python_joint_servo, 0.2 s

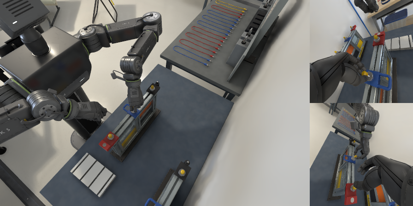R joints 139 51 -113 136 108 -46 25, 353 -62 392, 0 0 -100, 51 86 1, 26, tips 12 20 105, 20 58 106, 6 59 105, -9 34 55, -18 33 50. L joints 98 55 -90 133 79 -61 38, 408 86 302, -5 -1 -100, -70 71 3, 9, tips 13 -27 105, 20 -50 105, 5 -48 105, -8 -34 50, -18 -34 46. Torso joints 722. Base. Camera 684 -175 965, -27 44 -86, 83 55 2
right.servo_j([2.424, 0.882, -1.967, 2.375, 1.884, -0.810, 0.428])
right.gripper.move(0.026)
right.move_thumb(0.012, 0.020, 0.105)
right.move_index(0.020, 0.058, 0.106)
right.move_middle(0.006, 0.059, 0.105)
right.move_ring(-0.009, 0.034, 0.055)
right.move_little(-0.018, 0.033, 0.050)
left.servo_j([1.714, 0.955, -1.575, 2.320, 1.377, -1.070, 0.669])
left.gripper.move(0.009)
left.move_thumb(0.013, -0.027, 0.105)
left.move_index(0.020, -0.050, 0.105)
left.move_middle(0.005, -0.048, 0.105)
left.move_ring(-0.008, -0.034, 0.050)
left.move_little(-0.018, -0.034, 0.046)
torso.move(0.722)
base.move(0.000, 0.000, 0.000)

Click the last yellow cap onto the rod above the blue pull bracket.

right.move_thumb(0.012, 0.020, 0.104)
left.servo_j([1.702, 0.954, -1.582, 2.321, 1.361, -1.062, 0.672])
left.gripper.move(0.000)
left.move_thumb(0.013, -0.032, 0.103)
left.move_index(0.020, -0.047, 0.104)
left.move_middle(0.005, -0.046, 0.104)
left.move_little(-0.018, -0.033, 0.047)
